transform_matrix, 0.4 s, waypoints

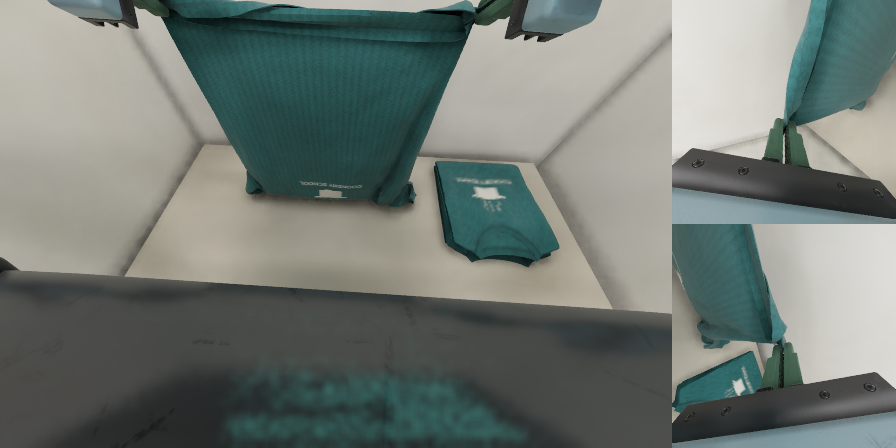R 532 -163 1277, 80 12 -59, 59 0 81, 3. L 531 271 1279, 80 8 -59, -59 1 -81, 5. Base. Camera 142 5 1371, 53 4 -85, 7 -100 0
right matrix: -0.100 0.592 0.799 0.532 0.992 0.000 0.124 -0.163 0.074 0.806 -0.588 1.277; gripper: 0.003
left matrix: 0.059 -0.592 0.804 0.531 -0.997 0.008 0.079 0.271 -0.053 -0.806 -0.590 1.279; gripper: 0.005
base: 0.000 0.000 0.000

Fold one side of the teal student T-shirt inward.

right matrix: -0.095 0.648 0.756 0.500 0.992 -0.002 0.126 -0.163 0.083 0.762 -0.642 1.244; gripper: 0.000
left matrix: 0.061 -0.649 0.759 0.500 -0.997 0.002 0.082 0.271 -0.055 -0.761 -0.646 1.247; gripper: 0.007
